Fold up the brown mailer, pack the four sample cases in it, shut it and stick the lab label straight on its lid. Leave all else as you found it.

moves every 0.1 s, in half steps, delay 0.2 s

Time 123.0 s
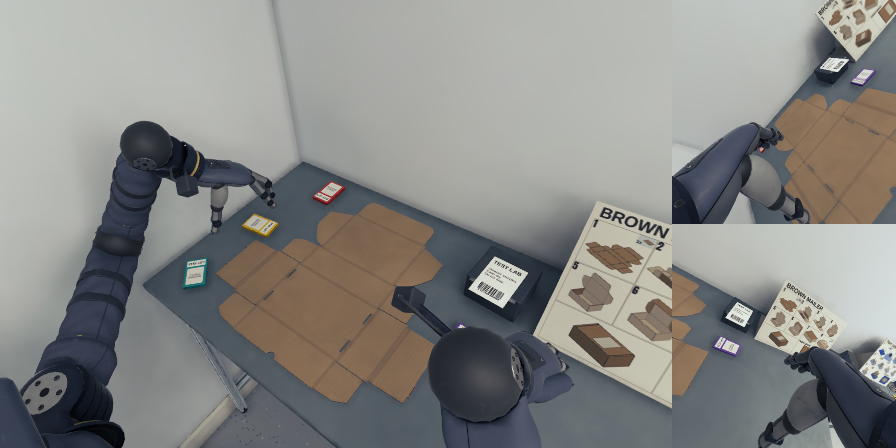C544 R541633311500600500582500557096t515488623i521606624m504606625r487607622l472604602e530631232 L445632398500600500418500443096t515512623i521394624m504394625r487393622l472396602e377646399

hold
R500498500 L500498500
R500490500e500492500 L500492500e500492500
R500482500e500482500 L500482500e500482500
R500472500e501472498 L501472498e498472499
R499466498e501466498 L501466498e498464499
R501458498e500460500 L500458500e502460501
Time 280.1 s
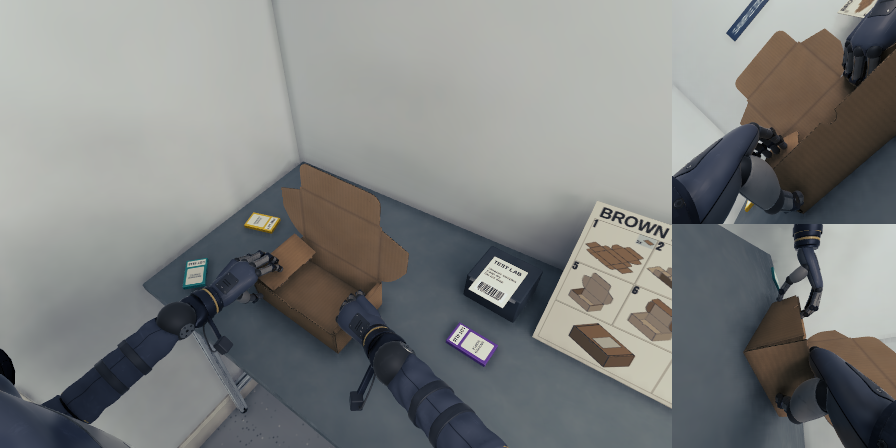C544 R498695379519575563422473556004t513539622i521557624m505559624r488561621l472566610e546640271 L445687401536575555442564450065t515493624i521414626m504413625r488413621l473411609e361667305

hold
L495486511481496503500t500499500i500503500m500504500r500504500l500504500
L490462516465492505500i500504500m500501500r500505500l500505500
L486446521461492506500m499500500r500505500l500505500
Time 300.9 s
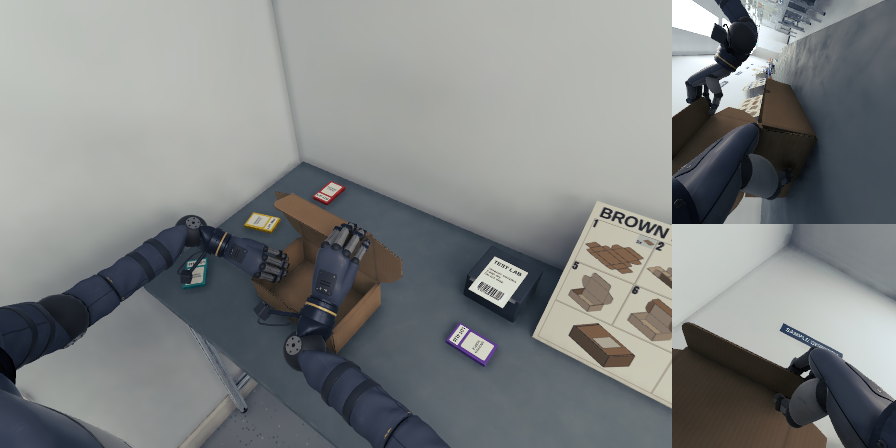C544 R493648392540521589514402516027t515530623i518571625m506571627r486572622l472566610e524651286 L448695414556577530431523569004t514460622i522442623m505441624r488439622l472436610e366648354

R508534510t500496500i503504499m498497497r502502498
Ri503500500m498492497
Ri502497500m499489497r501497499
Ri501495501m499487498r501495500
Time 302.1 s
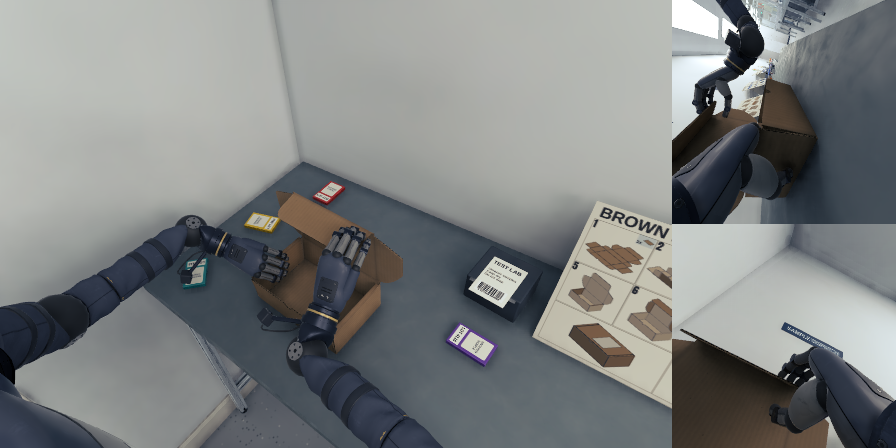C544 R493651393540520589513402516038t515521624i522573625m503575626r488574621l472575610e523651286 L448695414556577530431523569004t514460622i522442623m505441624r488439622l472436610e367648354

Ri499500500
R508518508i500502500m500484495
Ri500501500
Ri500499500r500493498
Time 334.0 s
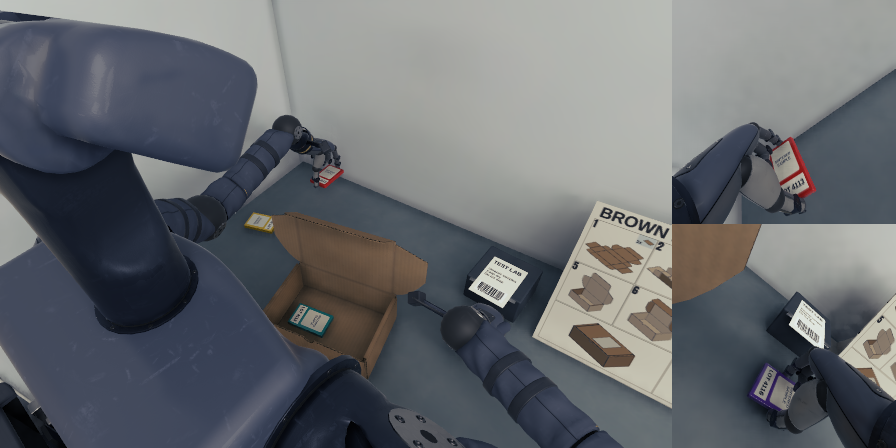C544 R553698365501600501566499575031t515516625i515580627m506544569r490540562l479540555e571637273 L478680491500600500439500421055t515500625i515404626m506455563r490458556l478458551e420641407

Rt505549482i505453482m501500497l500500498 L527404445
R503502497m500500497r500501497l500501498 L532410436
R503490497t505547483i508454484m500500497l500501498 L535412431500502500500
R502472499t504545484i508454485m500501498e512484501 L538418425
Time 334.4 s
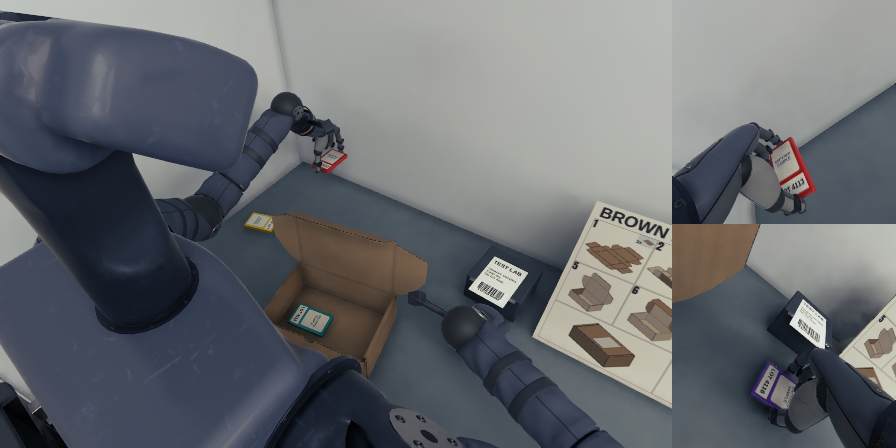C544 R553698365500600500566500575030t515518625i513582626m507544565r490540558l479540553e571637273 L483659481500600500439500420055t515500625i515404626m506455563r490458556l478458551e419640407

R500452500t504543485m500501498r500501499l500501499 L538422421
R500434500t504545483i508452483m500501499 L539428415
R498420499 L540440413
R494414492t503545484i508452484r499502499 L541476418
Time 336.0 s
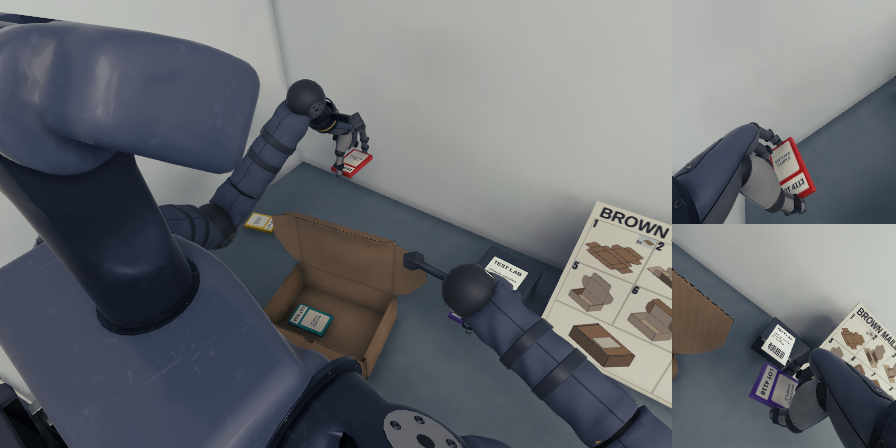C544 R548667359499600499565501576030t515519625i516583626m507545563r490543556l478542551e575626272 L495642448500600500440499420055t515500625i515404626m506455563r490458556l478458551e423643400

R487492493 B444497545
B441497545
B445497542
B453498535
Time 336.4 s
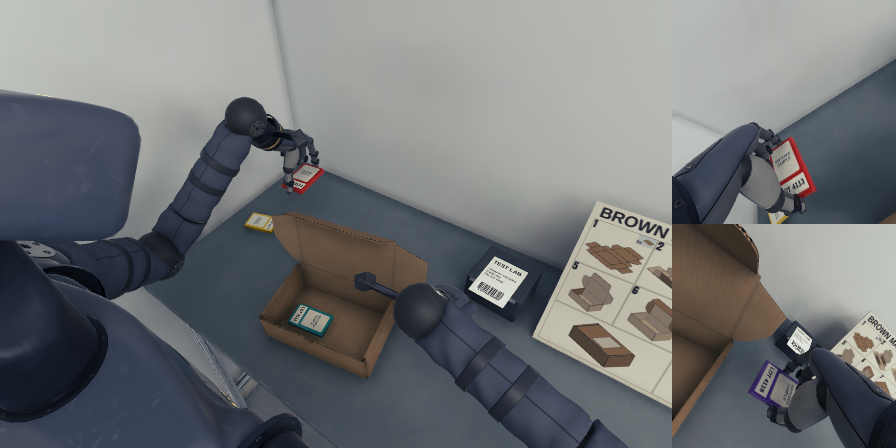C544 R524666351500600500555500583030t516519625i517583626m507545563r490543556l478542551e564626269 L460641433500600500450500414055t515500625i515404626m506455563r490457556l478458551e396643378

B465498525
B480499513
R503502503 L505504505
hold
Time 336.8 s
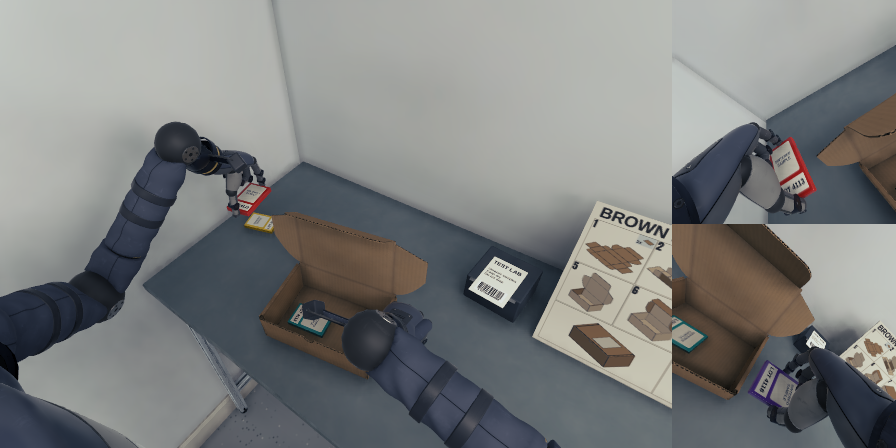C544 R510666344500600500548500588030t516519625i517583626m507545563r490543556l478542551e556626266 L439641421500600501457501410056t515500625i515404626m506455563r490457556l478458551e380643361

R507504506
hold
hold
hold
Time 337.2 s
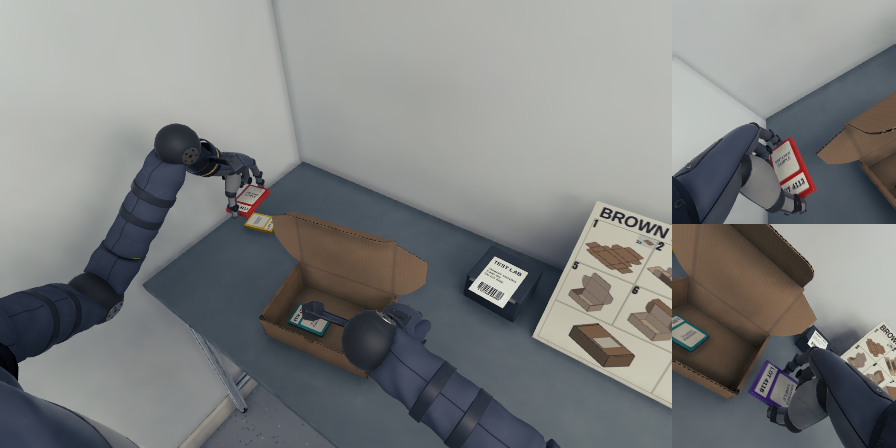C544 R511667345500600500549500587030t516519625i517583626m507545563r490543556l478542551e556626266 L441642422500600500457500410055t515500625i515404626m506455563r490457556l478458551e381643362

hold
hold
L487512461501502496500
L472524418500504494500
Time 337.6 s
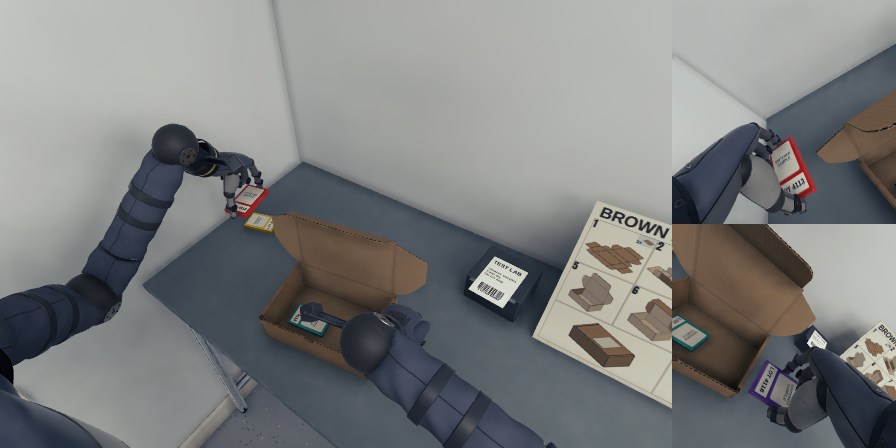C544 R511666345500600500549500587030t516519625i517583626m507545563r490543556l478542551e556626266 L441642422500600500457500410055t515500625i515404626m506455563r490457556l478458551e381643362

L471540399500504494500
L483552400500502494500
L506564406499502496500
L529566415
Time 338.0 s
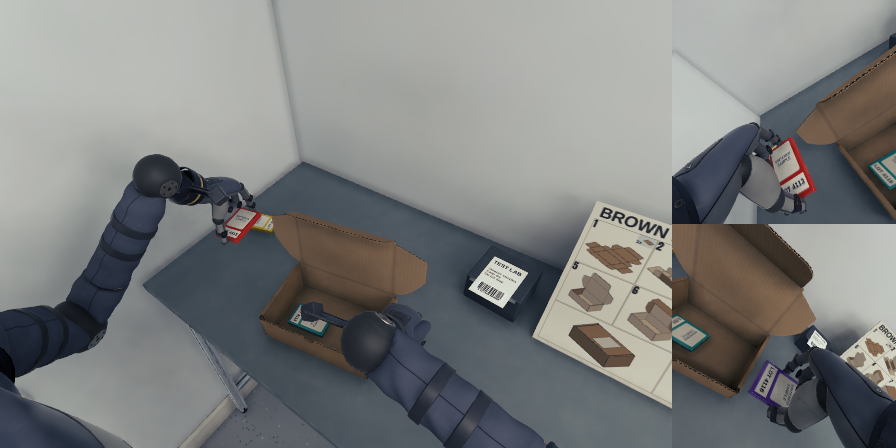C544 R510666345500600500549500587030t516519625i517583626m507545563r490543556l478542551e556626266 L436649403505600501455503411055t515500625i515404626m506455563r490457556l478458551e371654349

L553564425
L570560438499500502500
L587552455499500504500
L598546472498500506500
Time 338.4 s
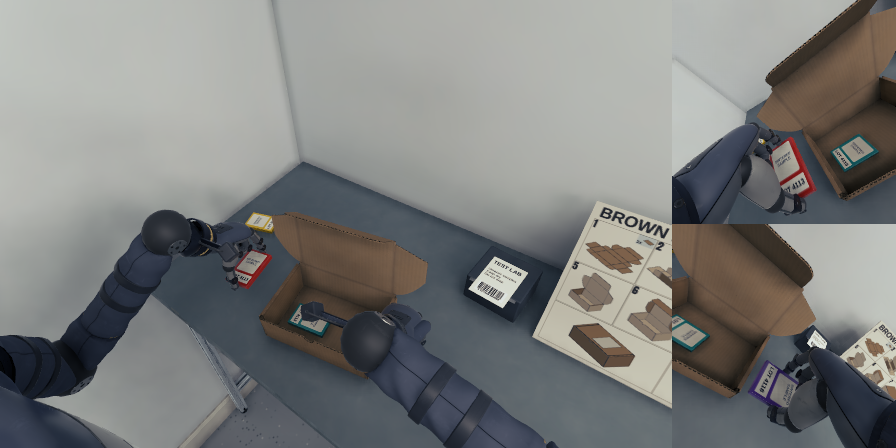C544 R511666345500600500549500587030t516519625i517583626m507545563r490543556l478542551e556626266 L446663387505600501454503411055t515500625i515404626m506455563r490457556l478458551e373661336

L606538489498498506500
L601532500500498506500e573486528
L564518502501498504500e539482531
L520506501
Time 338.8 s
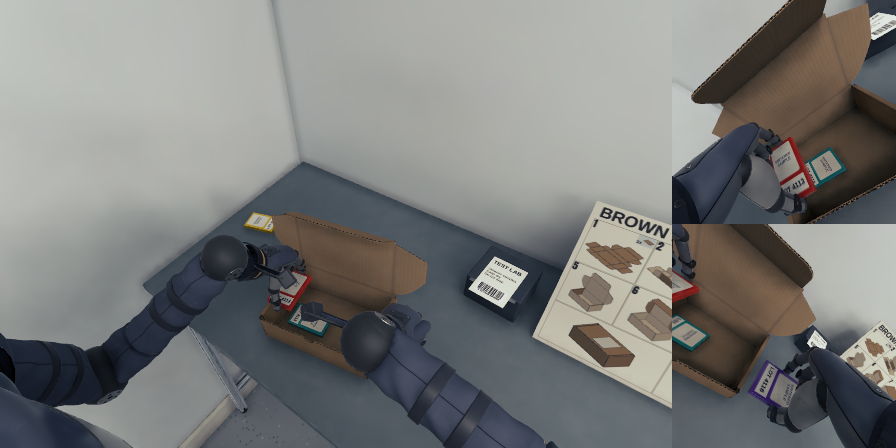C544 R511666345500600500549500587030t516519625i517583626m507545563r490543556l478542551e556626266 L468672383500600500455500411055t515500625i515404626m506455563r490457556l478458551e389662338

hold
L496498499
hold
hold
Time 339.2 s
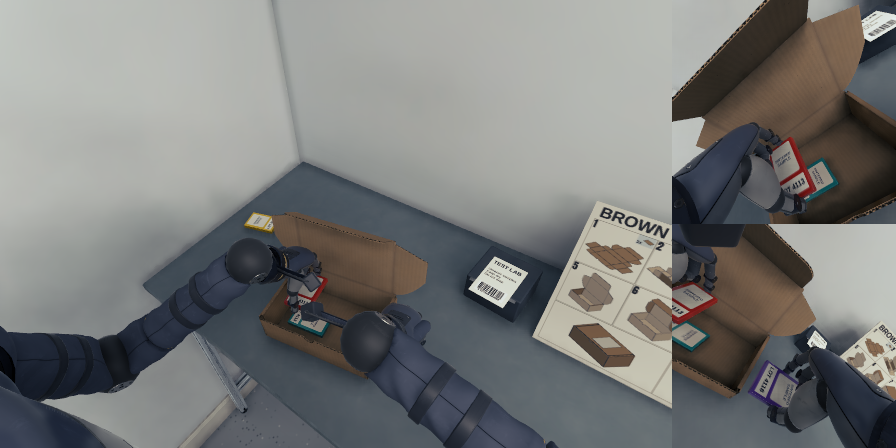C544 R510666345500600500549500587030t516519625i517583626m507545563r490543556l478542551e556626266 L470673383500600500456500410055t515500625i515404626m506455563r490457556l478458551e391660339

L501526502e484498506
L499552502
L496566501
L498566499
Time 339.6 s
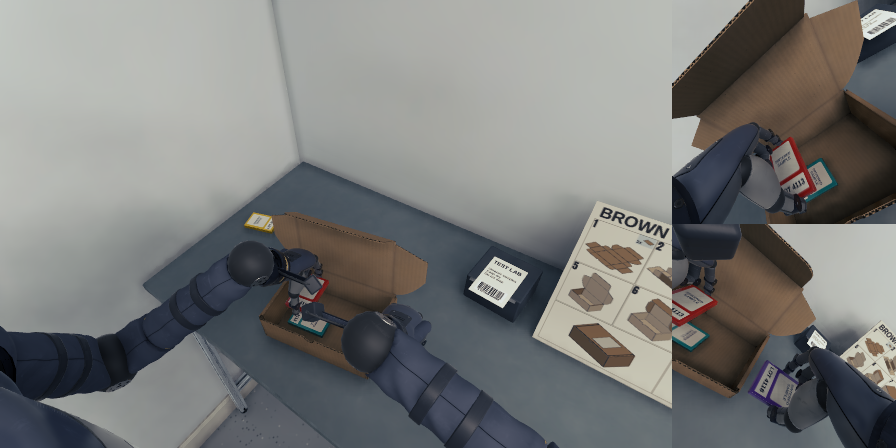C544 R511666345500600500549500587030t516519625i517583626m507545563r490543556l478542551e556626266 L470678384500600500456500410055t515500625i515404626m506455563r490457556l478458551e388661340

L500560500
L501554498t501459496
L500542500
L498530499500502500500
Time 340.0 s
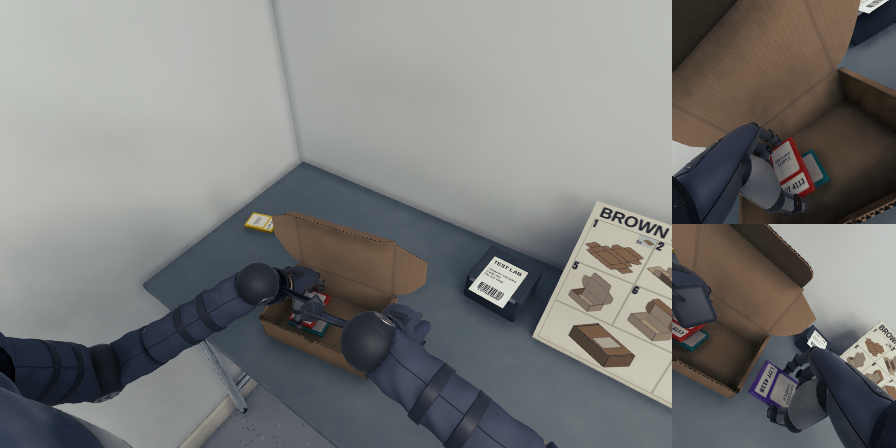C544 R511666345500600500549500587030t516519625i517583626m507545563r490543556l478542551e556626266 L470691384500600500455500410055t515500625i515404626m506455563r490457556l478458551e385663336

L498514499
hold
L500500500
Rt505547481
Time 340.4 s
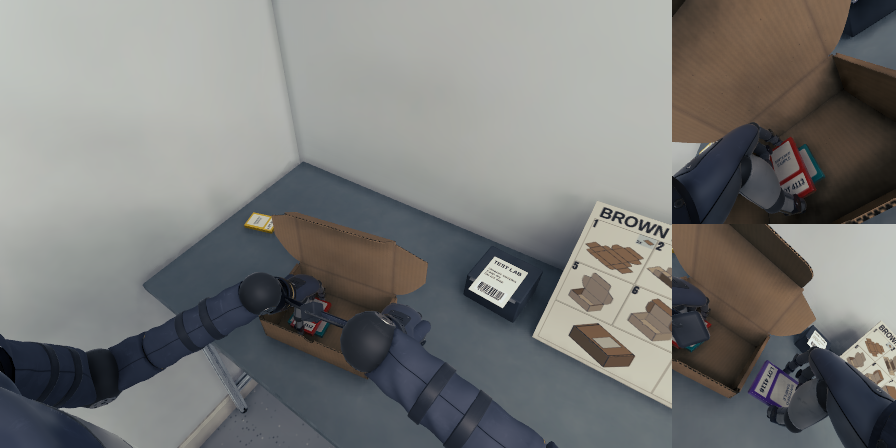C544 R511666345500600500549500587030t516519625i517583626m507545563r490543556l478542551e556626266 L470695384500600500455500411055t515500625i515404626m506455563r490457556l478458551e384663334

Lt501469499i501532500
Lt500489501i500511501
Lt500501500i500499500
Lt500502500i500498500
Lt500502500i500497500
Lt500502500i500498500
Lt500502500
Lt500502500m500501502r500501502l500501501
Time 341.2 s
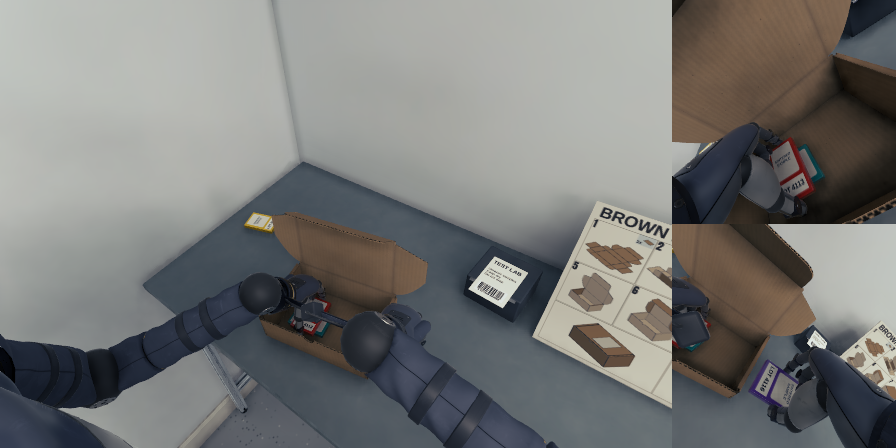C544 R511666345500600500549500587029t516520625i517584626m507545563r490543556l478542551e556626266 L470695384500600500455500411061t514504625i515400625m506455563r490457556l478458551e385663334

Lt500503500i500499500m500501506r500503503l501502503
Li500498499m500502507r500502506l501502506
Lt500502499m500500506r500500504l500501504
Lm500500505r500500503l500500502
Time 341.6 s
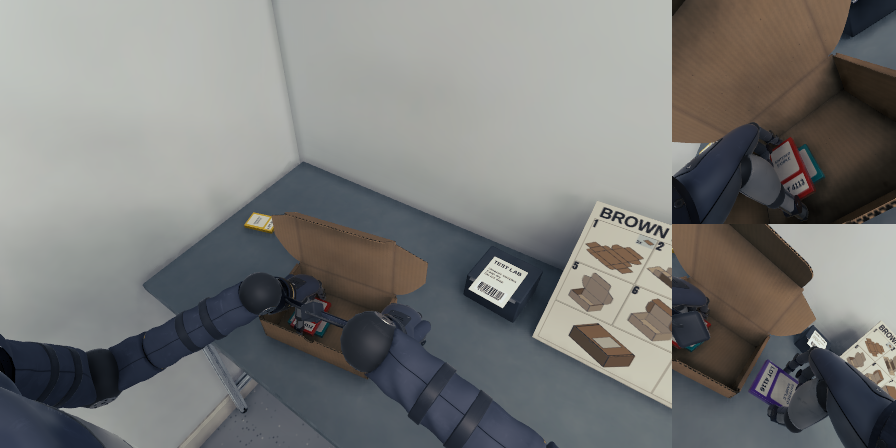C544 R511666345500600500549500587029t516520625i517584626m507545563r490543556l478542551e556626266 L470695384500600500455500411064t514508624i515400625m506457568r490459560l478460554e385663335

L500498500m500499503r500500502l500500502
L500486500t501501500r500500502
L500468500r500500502
L500442500r500500502l501500501
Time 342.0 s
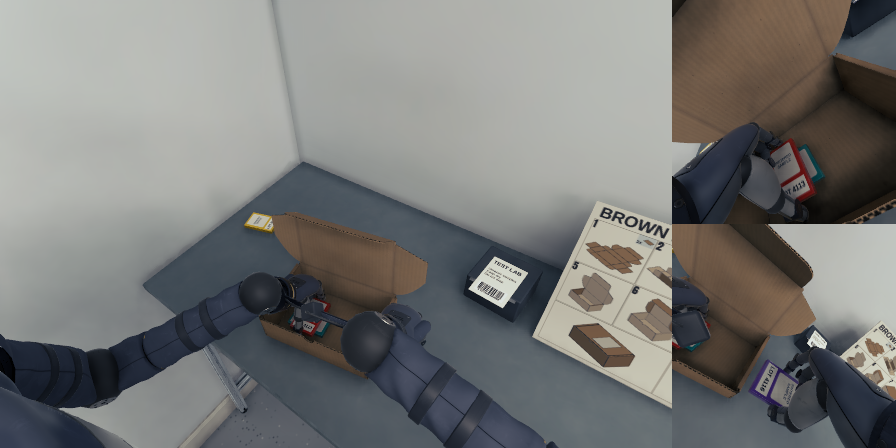C544 R511666345500600500549500587029t516520625i517584626m507545563r490543556l478542551e556626266 L470694384500600500455500411065t514509624i515402626m506456573r490459563l478460558e385663335

L500422500m500500501e514488526
L500414500r500501501l500500501e519484530
L496412499l500501501e519484530
L474412495499498498500r500500501
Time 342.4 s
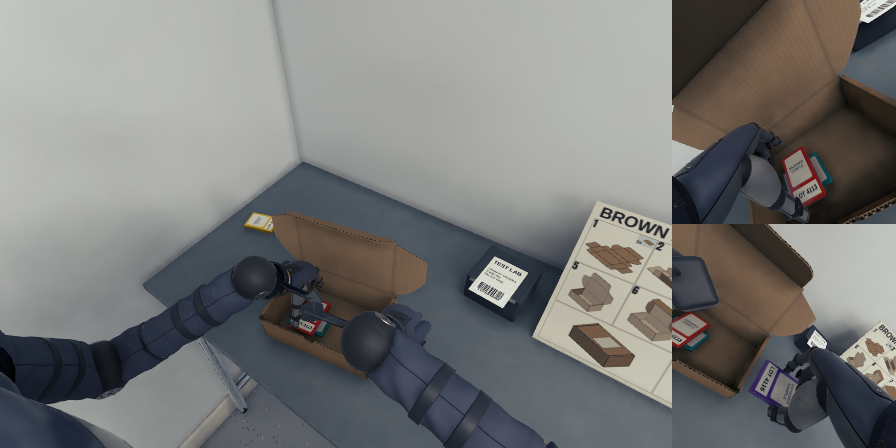C544 R511666345500600500549500587029t516520625i517584626m507545563r490543556l478542551e556626266 L470679384500600500455500411065t515509624i515402626m506456574r490459565l479460559e387661339

Rt504545482 L445416489499498496500
L417428492499498496500
L401444500497498495500
L395458515497498495500
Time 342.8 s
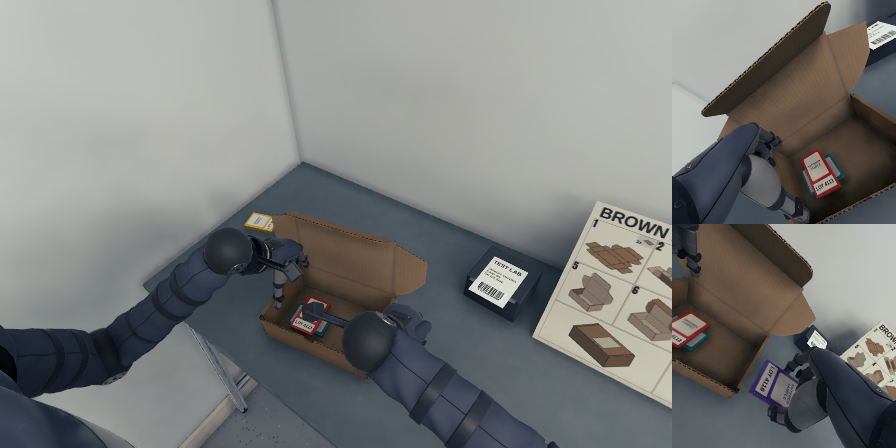C544 R511666345500600500549500587029t516520625i517584626m507545563r490543556l478542551e556626266 L460662382503600500456501410065t515509624i515402626m506456574r490460566l479461559e383659343

L395468528
L400478548499498498500
L410486565
L426494584498498499500
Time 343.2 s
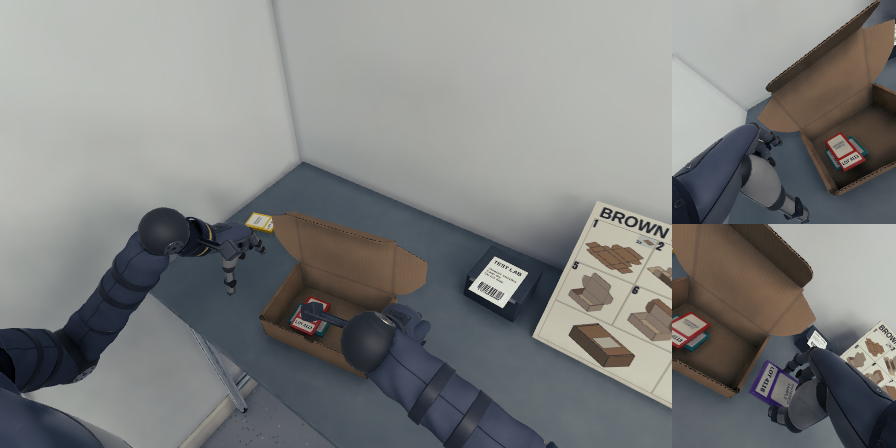C544 R511666345500600500549500587029t515520625i517584626m507545563r490543556l478542551e556626266 L439654388506600499457502410065t515509624i515402626m506456574r490460566l479461559e367657343

L441500596500498500500
L460508605500496500500
L473514609
L487520610
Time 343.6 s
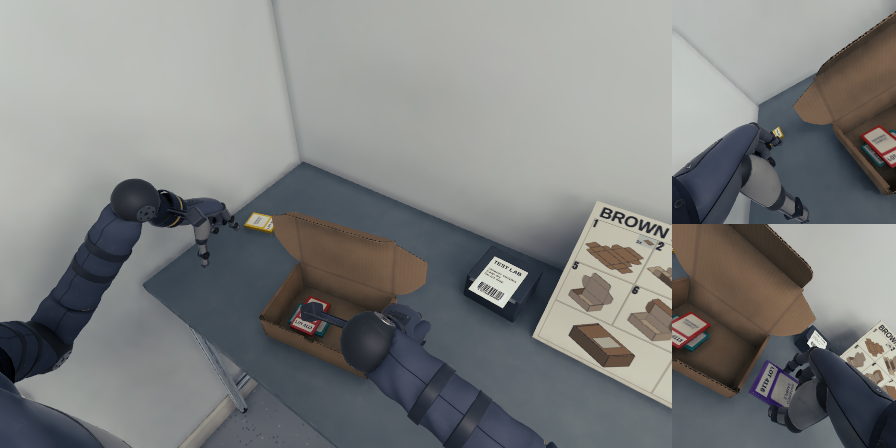C544 R511666345500600500549500587029t515520625i517584626m507545563r490543556l478542551e556626266 L426654408507600498458501409065t515509624i515402626m506456574r490460566l479461559e360652347

L495524611502496501500
L506530609
L513534607503496503500
L518540604
